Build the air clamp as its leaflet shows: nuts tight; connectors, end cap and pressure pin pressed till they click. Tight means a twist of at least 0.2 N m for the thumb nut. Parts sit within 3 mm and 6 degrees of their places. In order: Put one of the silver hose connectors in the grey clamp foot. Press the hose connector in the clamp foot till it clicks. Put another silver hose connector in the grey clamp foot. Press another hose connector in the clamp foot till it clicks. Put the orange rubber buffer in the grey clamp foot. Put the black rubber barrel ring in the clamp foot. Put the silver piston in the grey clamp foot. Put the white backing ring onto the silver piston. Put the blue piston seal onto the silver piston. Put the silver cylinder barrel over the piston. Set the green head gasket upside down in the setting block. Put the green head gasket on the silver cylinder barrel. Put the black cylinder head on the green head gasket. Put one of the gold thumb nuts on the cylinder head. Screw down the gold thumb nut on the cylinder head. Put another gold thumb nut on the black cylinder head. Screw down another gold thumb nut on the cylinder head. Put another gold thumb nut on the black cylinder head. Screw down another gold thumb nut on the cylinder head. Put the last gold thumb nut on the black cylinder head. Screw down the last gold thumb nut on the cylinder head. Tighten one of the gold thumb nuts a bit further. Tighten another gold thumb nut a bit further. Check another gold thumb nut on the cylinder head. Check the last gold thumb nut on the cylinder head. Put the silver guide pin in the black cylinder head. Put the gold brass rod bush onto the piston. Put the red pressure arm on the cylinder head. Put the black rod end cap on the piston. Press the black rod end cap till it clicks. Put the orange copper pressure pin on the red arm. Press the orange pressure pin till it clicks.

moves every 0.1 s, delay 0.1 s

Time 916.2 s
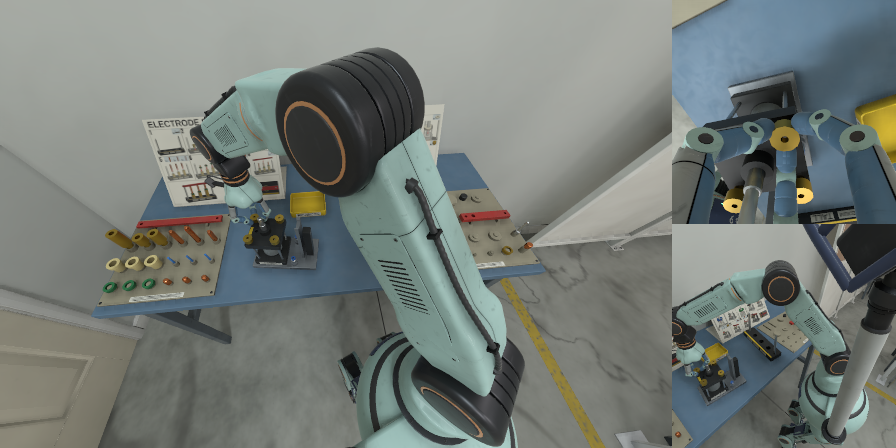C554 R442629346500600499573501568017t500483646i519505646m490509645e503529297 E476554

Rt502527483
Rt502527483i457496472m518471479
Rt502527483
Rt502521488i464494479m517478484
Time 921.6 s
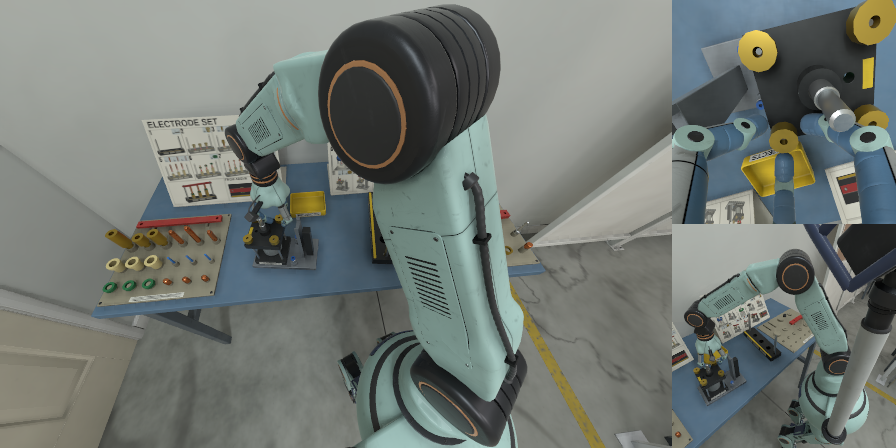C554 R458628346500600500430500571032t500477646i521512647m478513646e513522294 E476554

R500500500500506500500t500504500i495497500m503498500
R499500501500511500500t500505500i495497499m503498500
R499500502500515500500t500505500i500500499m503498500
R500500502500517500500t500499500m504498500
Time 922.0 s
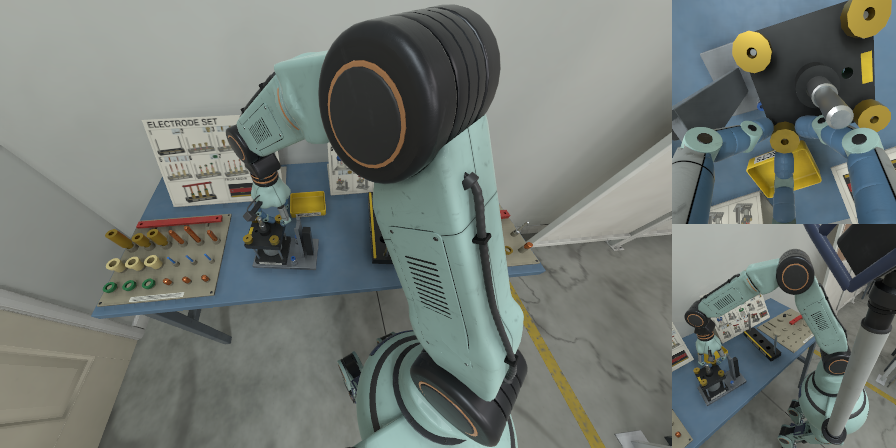C554 R459628346500600500438500579023t500481647i517509647m482511646e512522294 E476554

R500500502500518500500t500500499m504498500
R500500502500517500500m504498500
R500500502500511500500m504498500
Rm504498500
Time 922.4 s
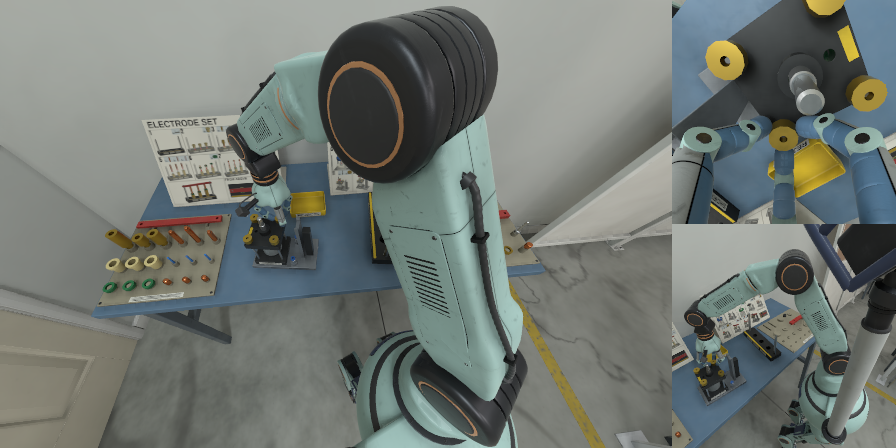C554 R459628346500600499458501591023t500479647i518510646m486509646e512522294 E476554

Rm504497500
Rt500508497i493496497m506496496
R500500500500501500500t500518492i480489489m518489488
R500500500500508500500t500527485i470483479m528484477
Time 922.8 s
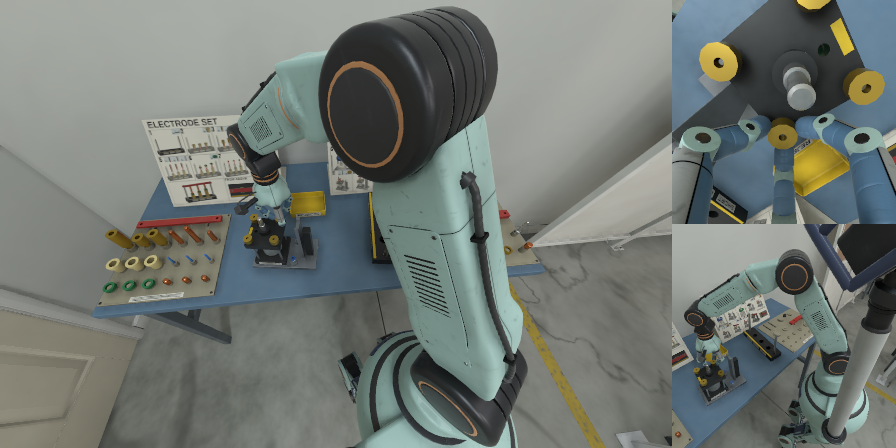C554 R459628347500600499461501592020t500479647i517510646m488507646e512522294 E476554

R501500500500515500500t500528483i469482477m530482475
R501500500500518500500i471481477
R500500500500517500500i473479478m527482477
R500500500500510500500t500527484m525481477
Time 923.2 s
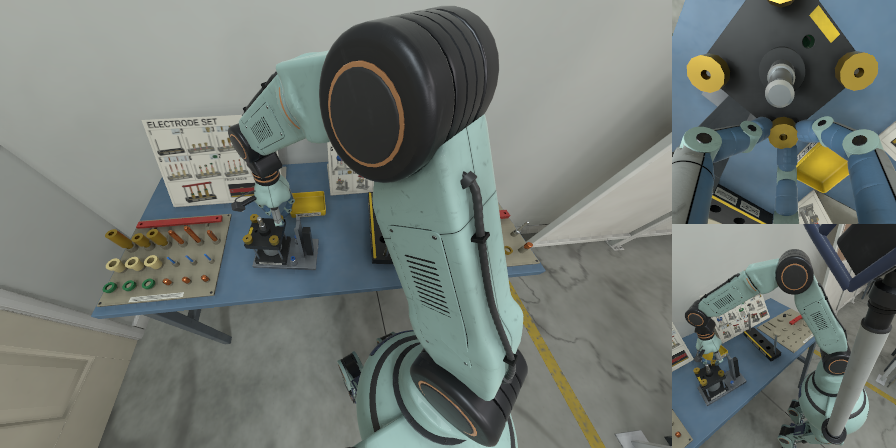C554 R459629347500600499482501598016t500481646i515510645m492508645e513522294 E476554

R499500500500504500500m523480478
hold
hold
R499500500501508500500
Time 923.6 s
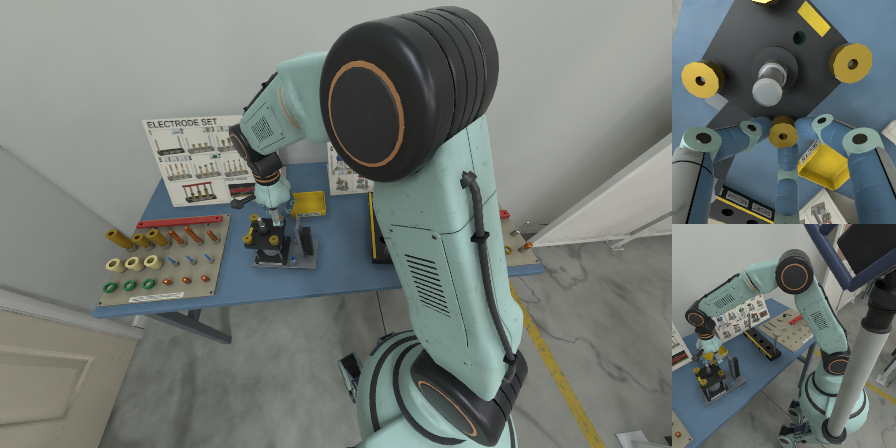C554 R459629347500600499488501599016t500481646i516509645m493508645e513522294 E476554

R499500499501516500500m522479479
R499500499500518500500
R498500499500517500500i468483477m519478480
R498500499500512500500
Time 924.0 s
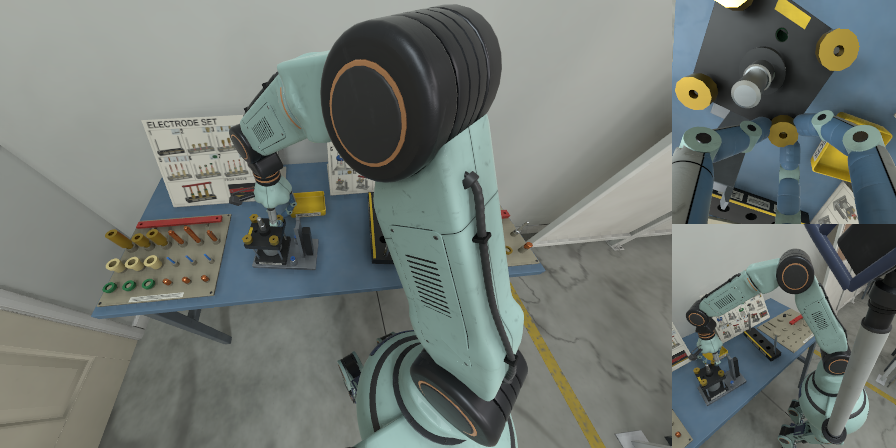C554 R460629347500600499509501600017t500480646i519506646m496509644e513522294 E476554

Ri466486477m516476481
hold
Rt501527484i464487476m515475481
Rt501521489i472488484m514482486
R495500499t500508497i490496496m505494496
R494500498t500499500i501500500m499500500
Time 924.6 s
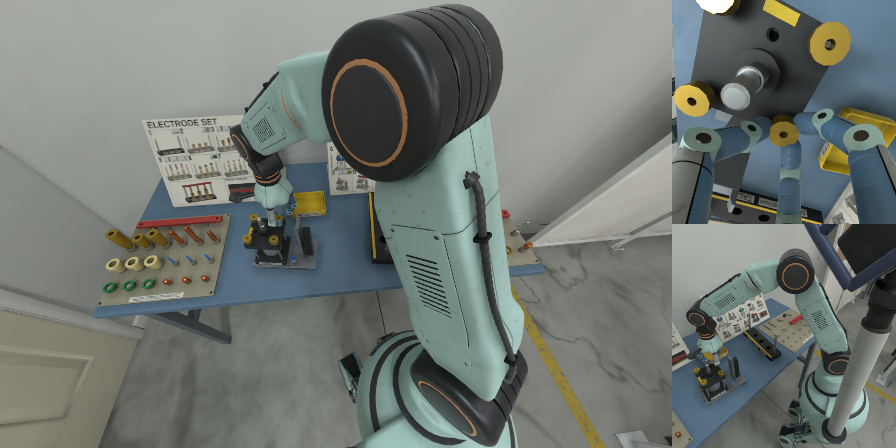C554 R460629346500600499515501599017t500481646i520506646m496509644e513522294 E476554

Rt500497500i503501500m497500500
R497500499t500495499i505502500m497500499
R499495499t500492500i506505501m487503500
R500490499t500495500i502505500m485504500
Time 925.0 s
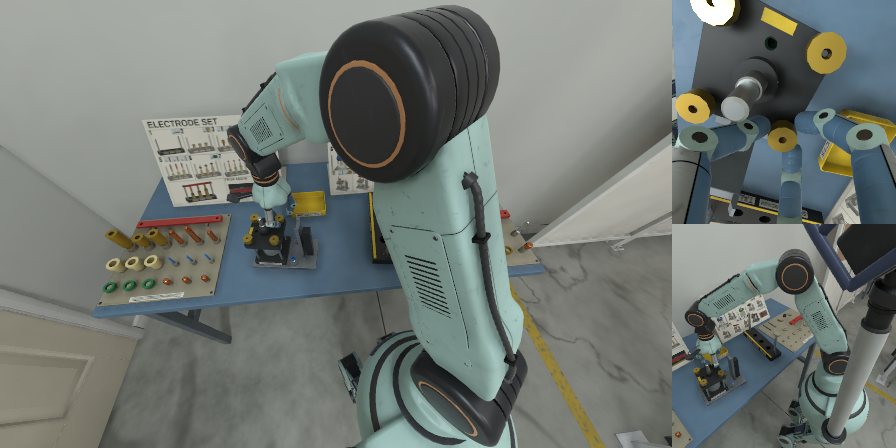C554 R459628346500600500516500599025t500477646i522507646m491514645e513522294 E476554

R500483499m484501501
R499478499t500501500i499503500m493499501
R500474499
R500471500500499500500m501499501
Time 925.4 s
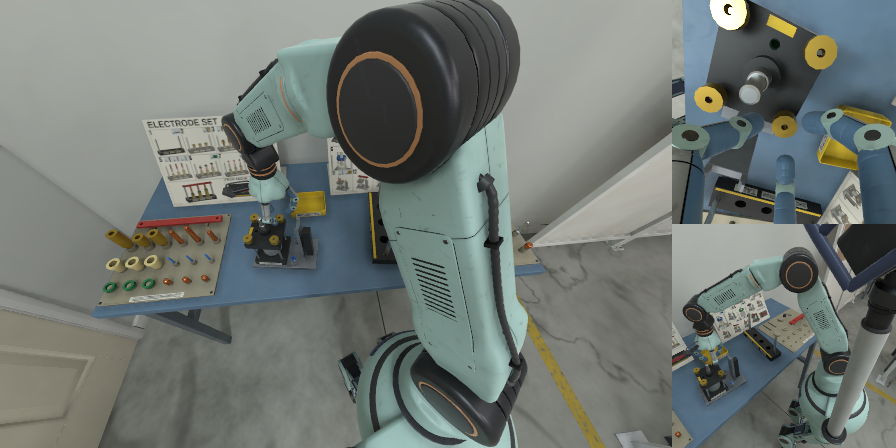C554 R459622346500600500516500599040t500472646i524512646m475515646e514520292 E476554

R501476499500495500500
R500484497500491500500
R500492495500487500500
R500498494500484500500
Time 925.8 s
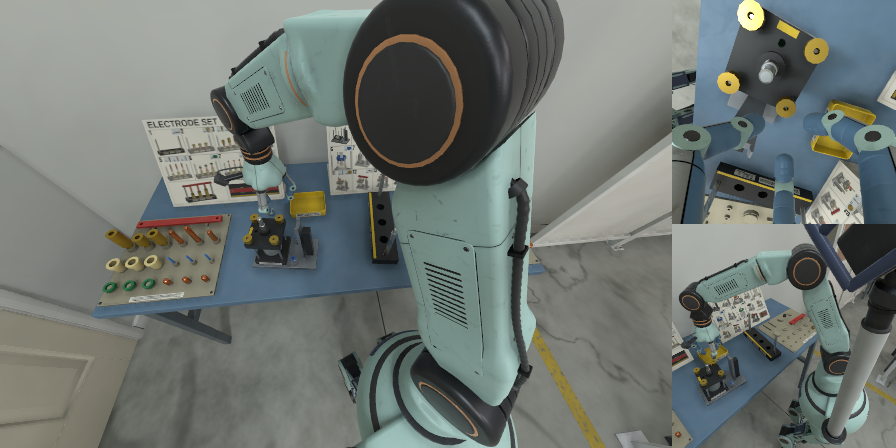C554 R459611345499600500509500600038t500473646i524513646m476514647e517517289 E476554

R499500493500483500500
R498501492500483500500
R499501492500483500500
R500500493500483500500
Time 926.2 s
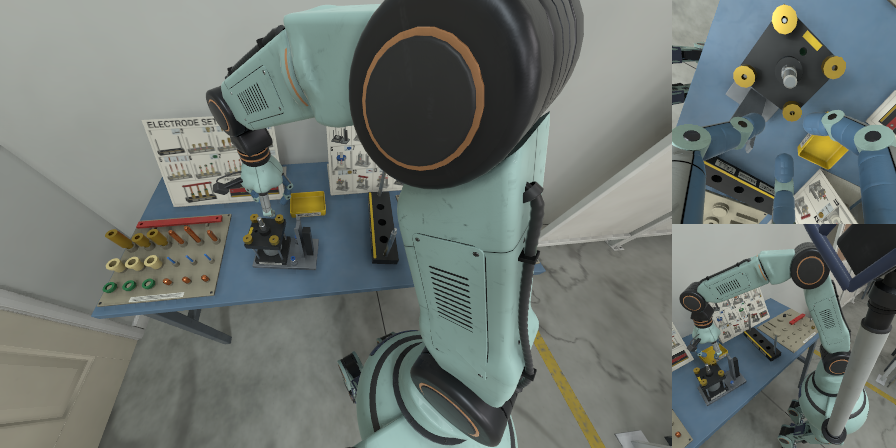C554 R458611341499600500480500598038t500473646i524514646m476514647e518516286 E476554

R500500493500483500500
R499500493500483500500
R499500492500483500500
R499499492500483500500
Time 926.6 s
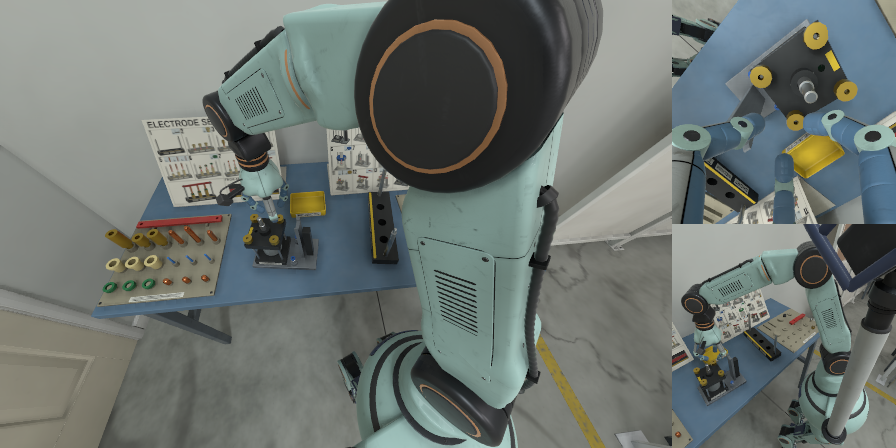C554 R458611339499600500459500591038t500473646i524514646m476514647e519515285 E476554

R500499492500482500500
R500500492500482500500
R499500492500483500500
R499499493500483499500
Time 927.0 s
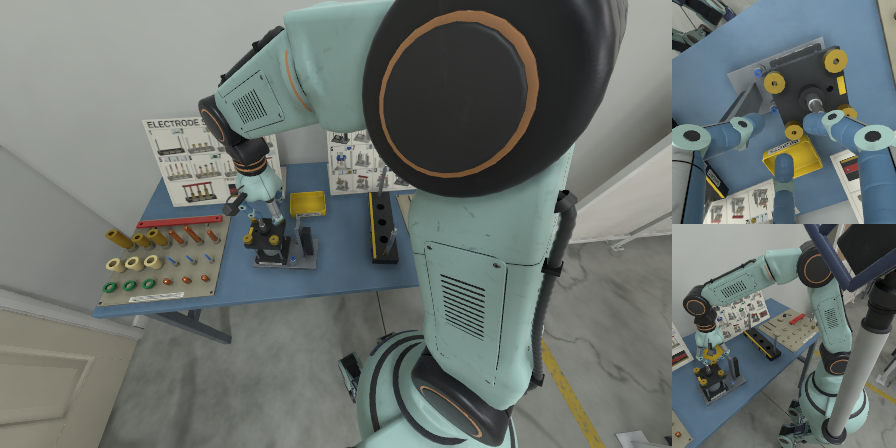C554 R458611335499600500433499575038t500473646i524514646m476514647e520514283 E476554

R500499493500483499500
R500499493500483500500
R500499493500483500500
R500499493499483500500
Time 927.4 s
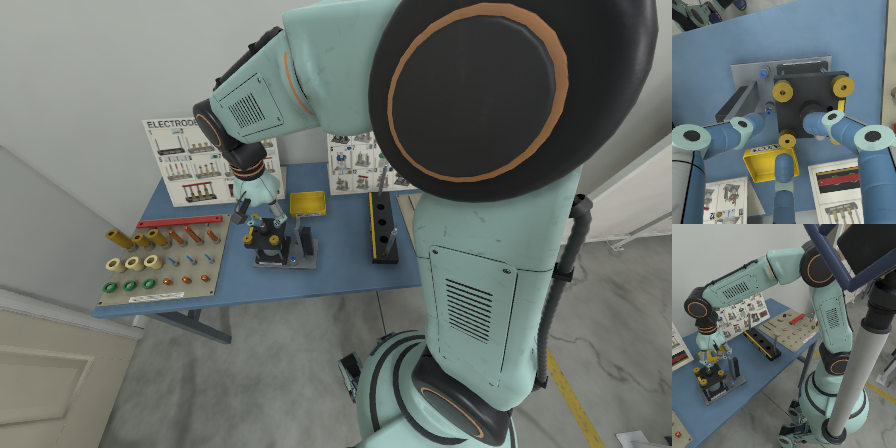C554 R458610332500600500416500555038t500473646i524514646m476514647e521513281 E476554

R500501493499483500500
R499502493500484500500
R499507494500487500500
R500513496500490500500
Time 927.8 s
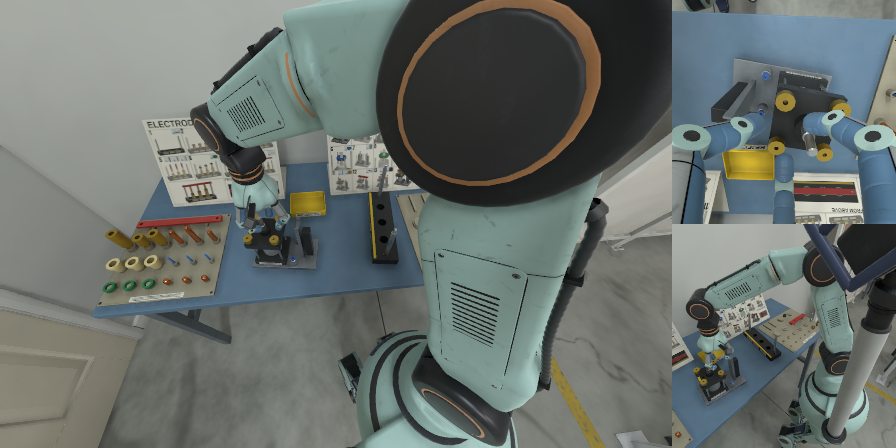C554 R458611329500600500406500535038t500473646i524514646m476514647e521513281 E476554

R501520497
R501523498500499500500
R501522500
R501519501
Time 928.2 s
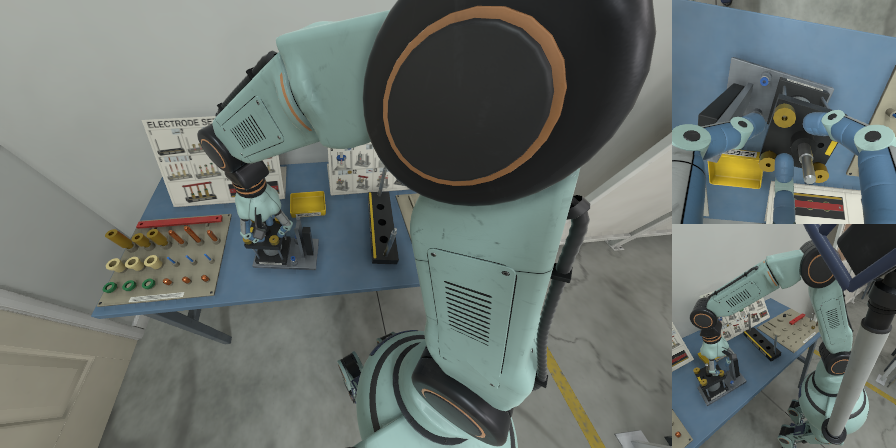C554 R458619327500600500403500526038t500473646i524514646m476514647e519514282 E476554

R500516500
R499514500
R499511500
R500508501
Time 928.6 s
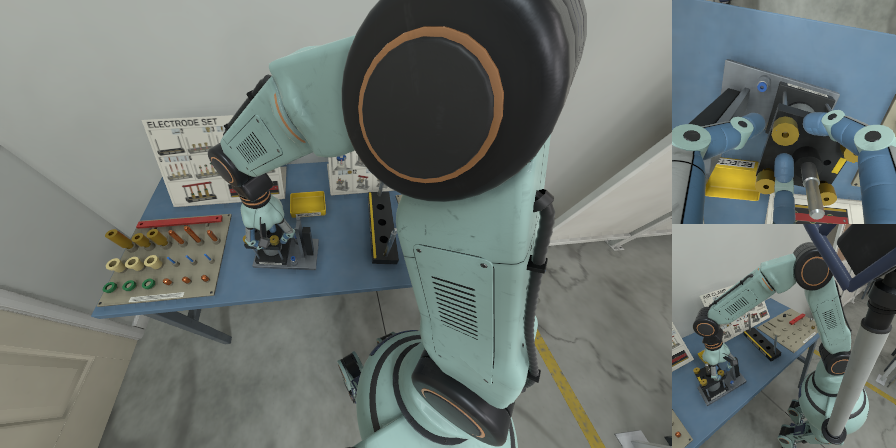C554 R458627328500600500403500526038t500473646i524514646m476514647e516516285 E476554

R500504500
R500501500
hold
hold
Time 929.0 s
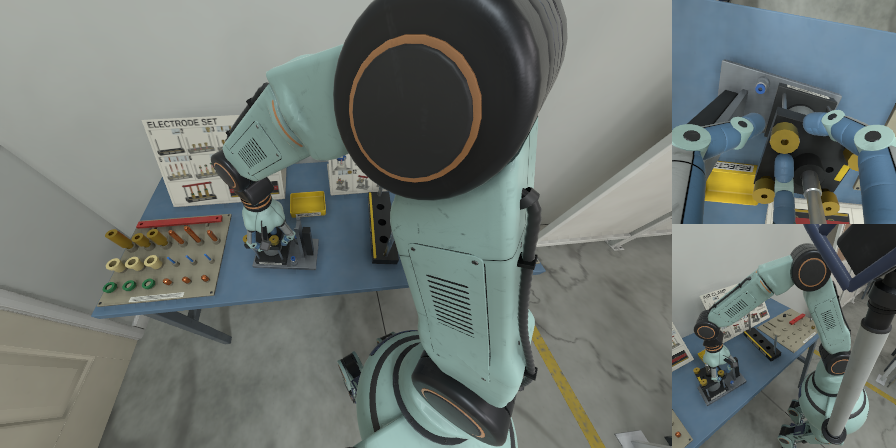C554 R458628328500600500403500526038t500473646i524514646m476514647e516516285 E476554

R500500500t500504500i496498500m505497500
hold
R500501500t500504500m505497500
Rt500504500i496498500m505497500
Rt500504500m505497500
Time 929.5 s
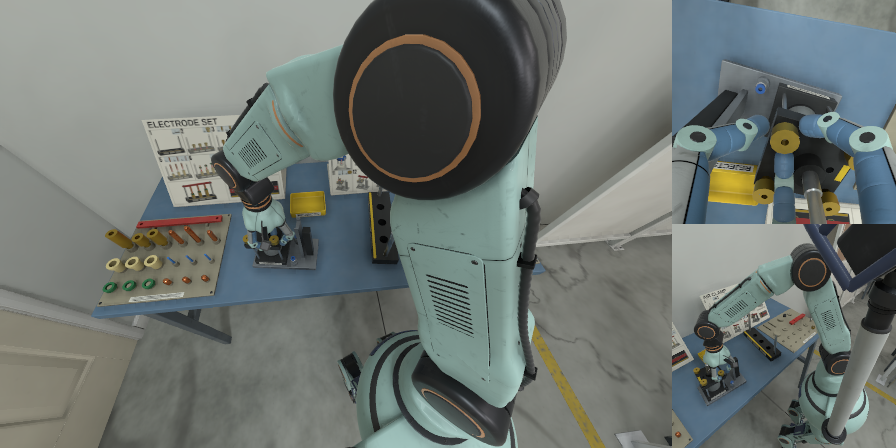C554 R458628328500600500403500526029t500478646i520512646m481511647e516516285 E476554

Rt500504500i496498500m505497499
Rt500504500i496498500m501499499
Rt500502500i501500500
Rt500509496i488493494m514492493
Rt500517491i478487486m524486485
R500500500500503500500t500518490i476486485m525485484
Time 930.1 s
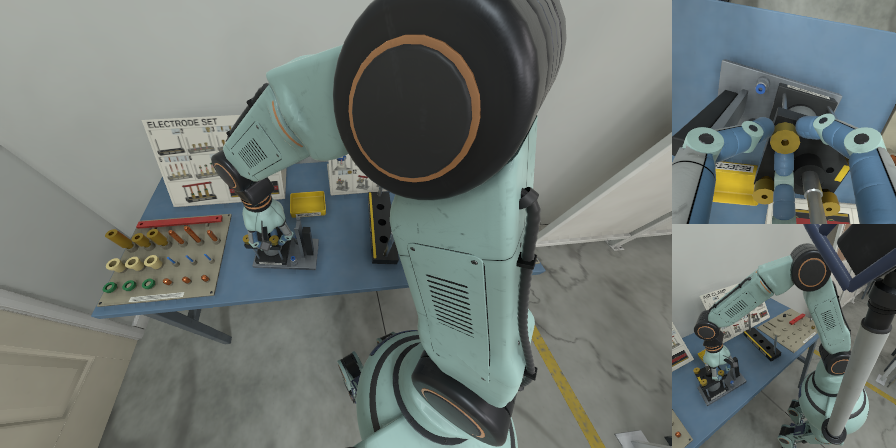C554 R458628328500600500403500526021t500482647i517510646m484509646e516517285 E476554

R499499500500508500500i477487485m524487484
R499498500500513500500m524488485
R498498501500517500500t500519490i475487484m525487484
R498498501500518500500t500521488i472486481m527484481
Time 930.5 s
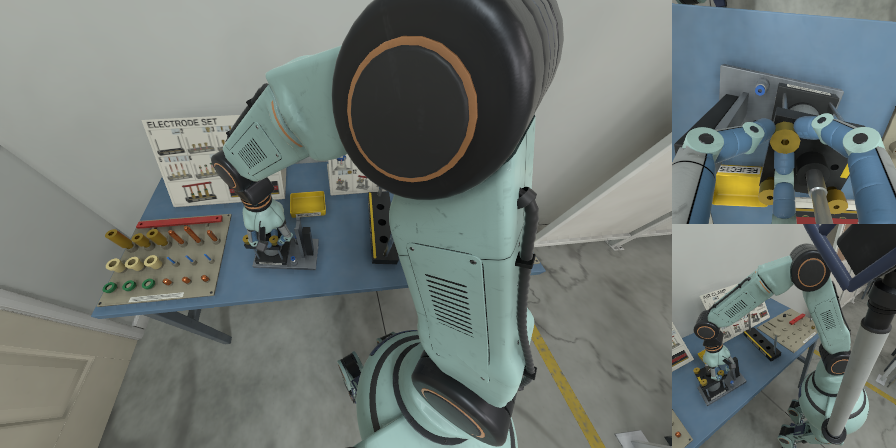C554 R458629328500600500407500537018t500483646i517509646m486509646e515517285 E476554

R498498501500518501500t500524486i469486478m528482478
R498498501500514501500t500525485i467486477m528480477
R498498501500507500500i466488476
Rm526479478
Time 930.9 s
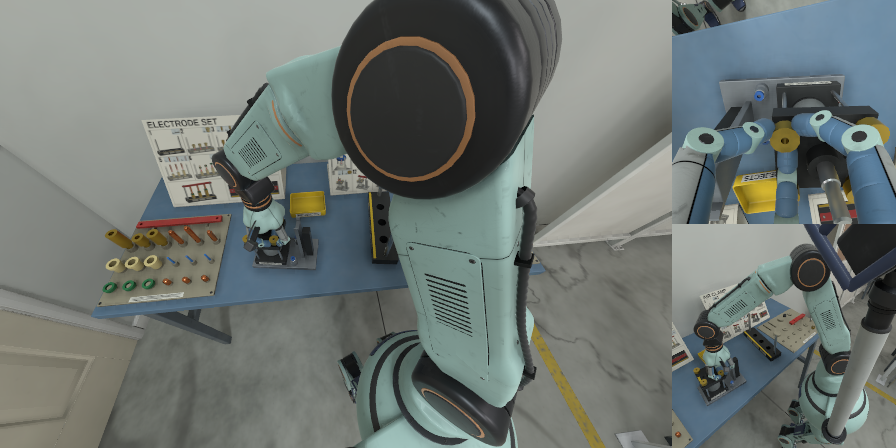C554 R458629328500600499419500559018t500483646i518505646m489510645e515517285 E476554

Ri465490477m525478478
hold
R498498501501505501500
R499498501501512501500t500525484i464491476m525477478
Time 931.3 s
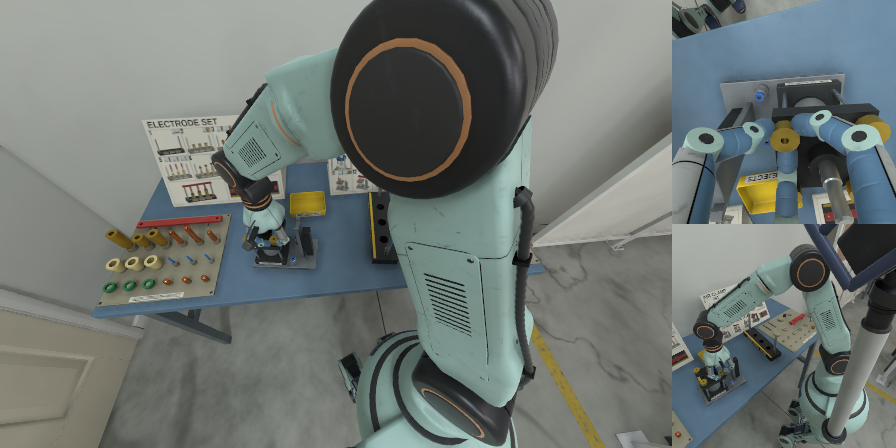C554 R458629328500600499420501560018t500483646i518505645m489510645e515517286 E476554

R499498502500517500500
R499498502500519500500t501525485i463492476m523476478
R499498502500515501500
Rt501525485i461496476m520473479
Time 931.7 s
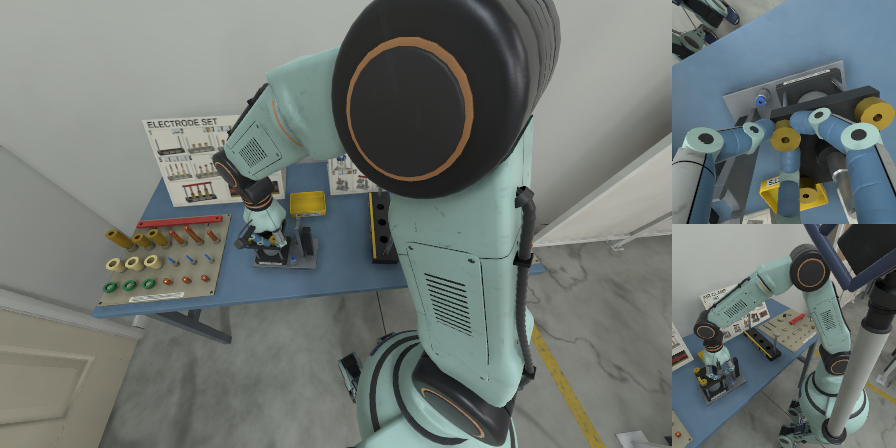C554 R458629328500600499436501577018t500483645i520503645m492512645e515517286 E476554

R499498502501503500500
Rt501525485i460497476m519471479
hold
Rt501525485i459499475m518470478
R498498501t501513494i477495489m510483491
R498498499t500501500i500499500m501500500
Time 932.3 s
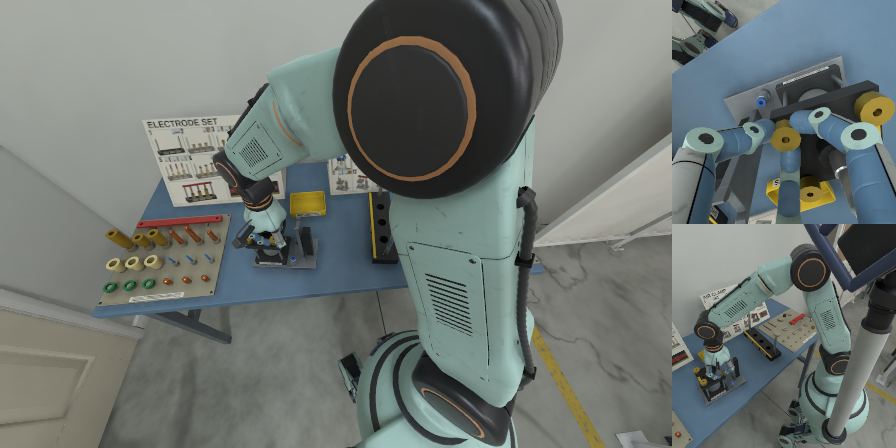C554 R458629328500600500439500579018t500483645i520503645m492512645e515517286 E476554

R498498498t500498500i502501500m498501500
Rt500497499i503503500m497502499
R499496499t500495499i503506500m492502499
R500490499t500494500i501507501m490501500
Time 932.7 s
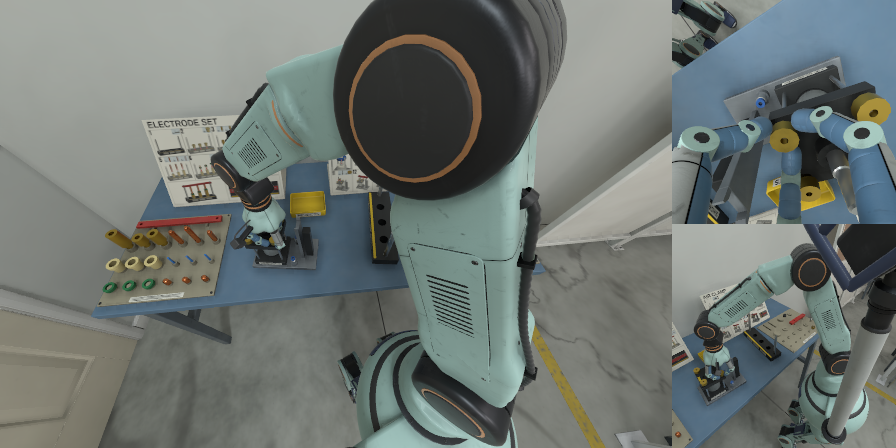C554 R458628328500600500440500580025t500479646i522504645m488515645e516516285 E476554

R500482500t500496501i499506501m490499501
R500474500t500499501i499504501m495498501
R501467501m498498501
R502463502i499502500
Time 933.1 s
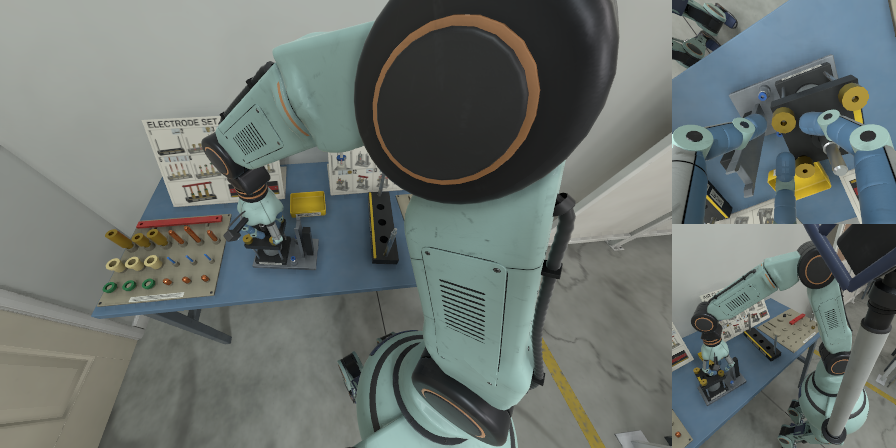C554 R458619328500600500440500580034t500475646i522511647m479513646e519514282 E476554

R511469507
R527483514499502500500
R540493520499503500500
R546497522500503500500
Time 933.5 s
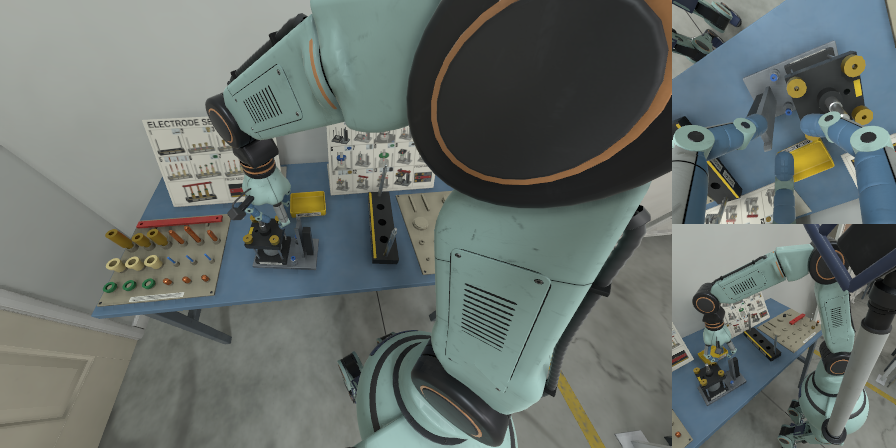C554 R466608332499600500441500581033t500475647i521513647m479513647e525512279 E476554

R548498522501503499500
R547498522500503499500
R546499522500504499500
R544501522500504499500
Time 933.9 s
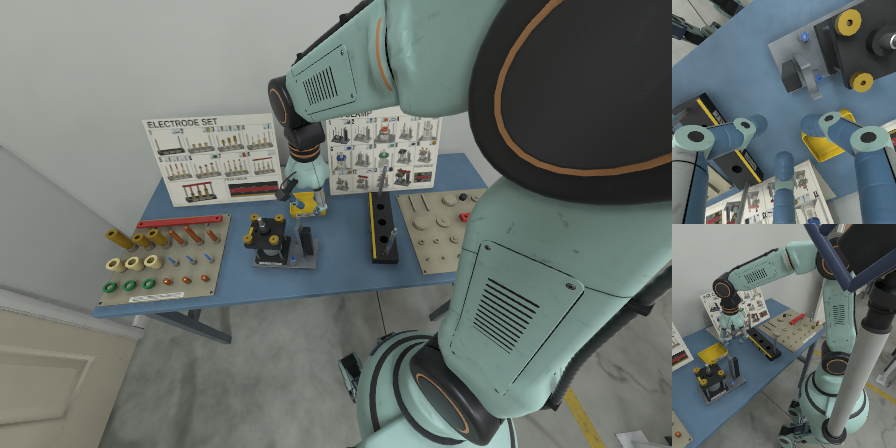C554 R489607343499600499446500584033t500475647i521513647m479513647e534509277 E476554

R543502523501503499500
R545503524501503499500
R547503524500503499500
R546502523500503499500
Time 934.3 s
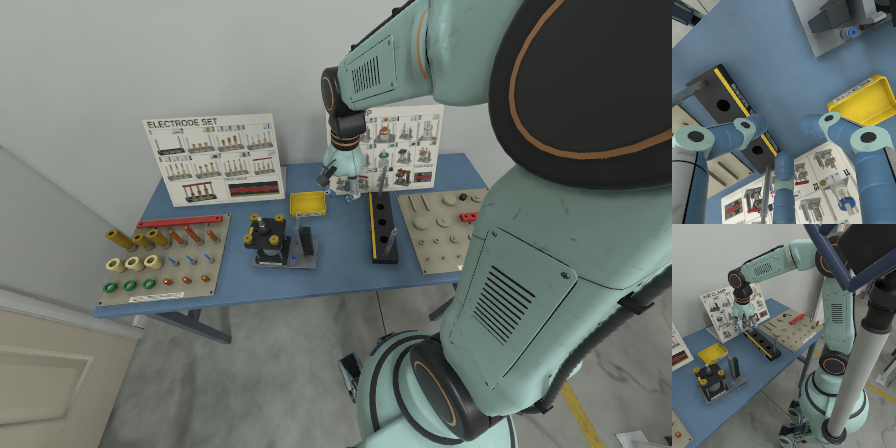C554 R509608353499600499450500587033t500475647i521513647m479513647e537509279 E476554

R547502519501503499500
R547503512
R548506505
R550508500500501499500
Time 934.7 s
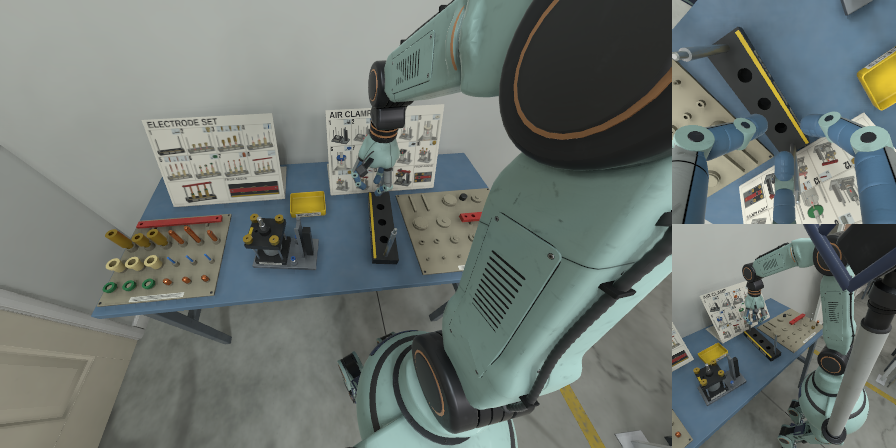C554 R530609359499600500452500588033t500475647i521513647m479513647e540510281 E476554

R552509499
R554509500
R553508500
R550508499
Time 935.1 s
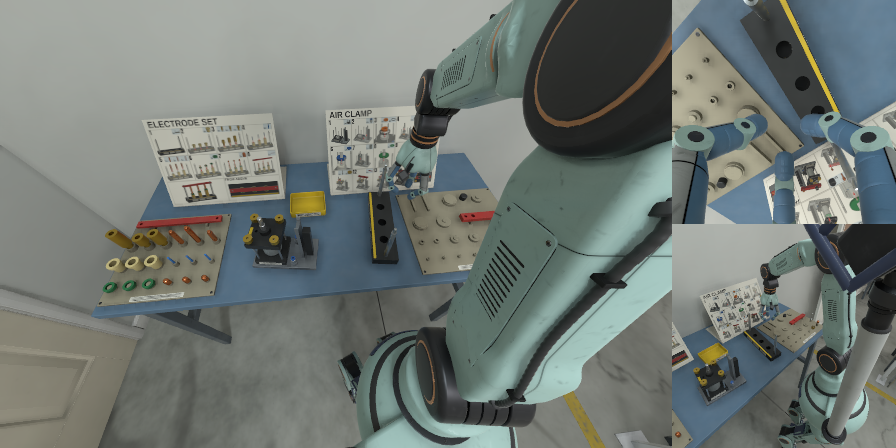C554 R550613359499600500453500588033t500475647i521513647m479513647e543510282 E476554

R548507499
R549507499
R549507500
R549508500
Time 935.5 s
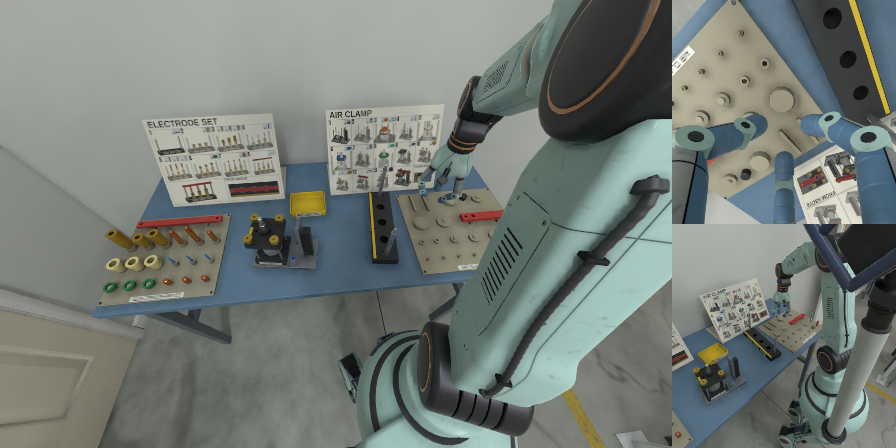C554 R574616359499600500453500588033t500475647i521513647m479513647e550511287 E476554

R550508501
R551509501
R551509500
R551510498
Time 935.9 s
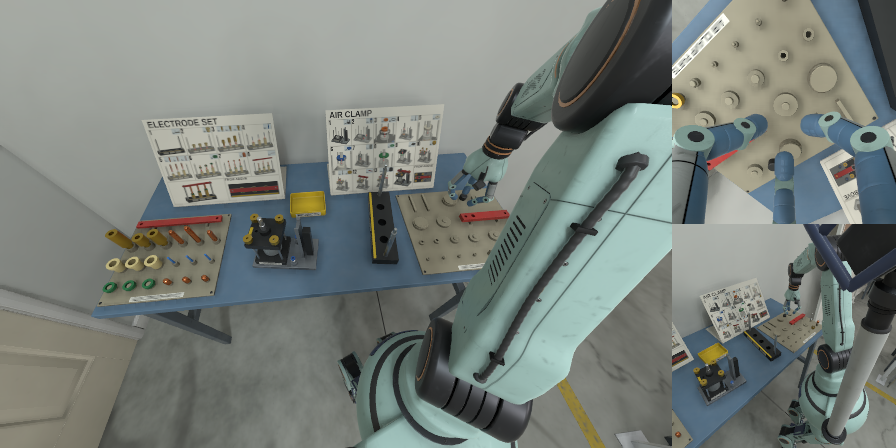C554 R596620359499600500453500588033t500475647i521513647m479513647e558515293 E476554

R551510496
R550510495
R550510496
R549509499
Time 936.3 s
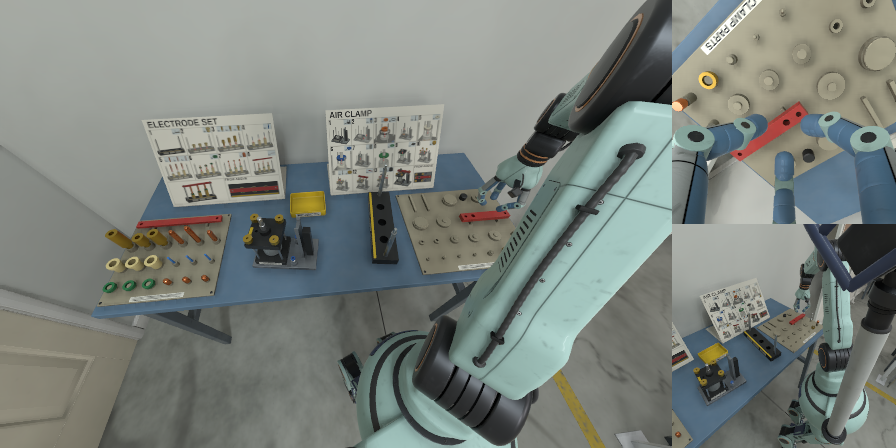C554 R616624357499600500453500588033t500475647i521513647m479513647e567518297 E476554

R548508500
R549508499
R546509498
R542510498
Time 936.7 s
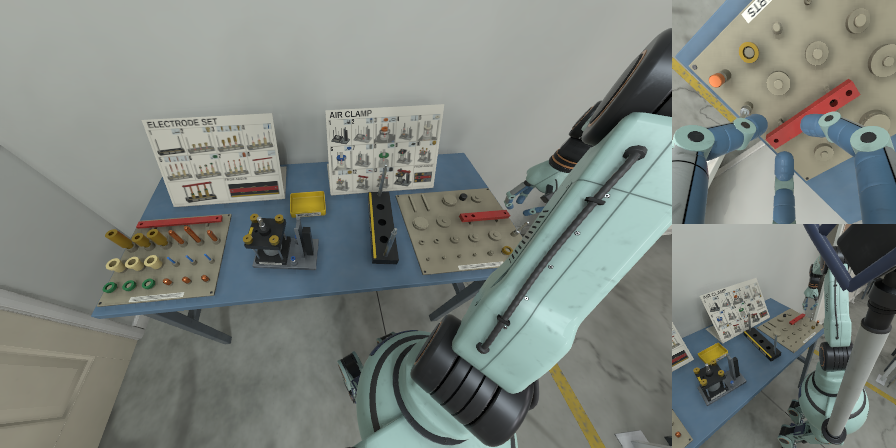C554 R638627357499600500453500588033t500475647i521513647m479513647e580526302 E476554

R534511498
R524513497
R514516497
R506519498
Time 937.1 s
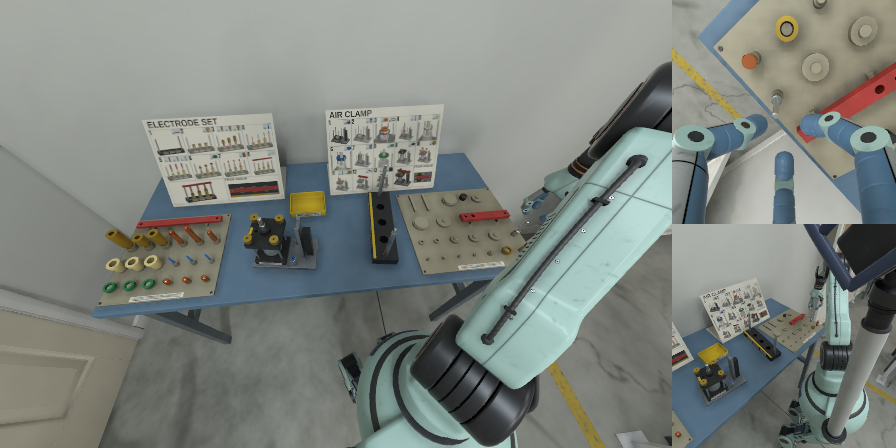C554 R651632356500600500453500588033t500475647i521513647m479513647e590533305 E476554

R502518499
R501513500
R500508501
R500503501
